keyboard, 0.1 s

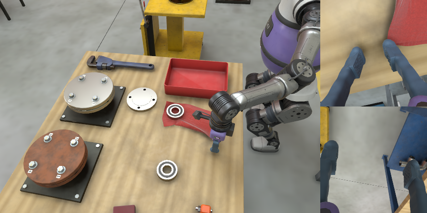R 260 608 1239, 0 100 0, -20 0 -98, 100. L 152 783 470, 0 100 0, 32 0 95, 30. Camera 809, -5 77 64, 100 6 0

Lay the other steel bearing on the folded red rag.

L> r10 s3
